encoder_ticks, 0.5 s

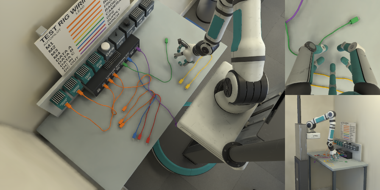R joints 48 58 131 -44 -31 128, 362 -201 905, 42 7 -91, -62 -71 -34, 53, tips 0 -34 147, 32 -10 146, 20 27 146, -21 30 147, -32 -10 147. Torso joints 918. Base. Camera 192 420 2126, 16 -24 -96, -79 -61 2
2595,2710,3541,1549,1694,3504,53,0,-34,147,32,-10,146,20,27,146,-21,30,147,-32,-10,147,918,0,0,2048

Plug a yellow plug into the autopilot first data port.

2595,2673,3562,1529,1705,3525,53,0,-34,146,32,-10,146,20,28,146,-20,28,147,-32,-10,146,918,0,0,2048
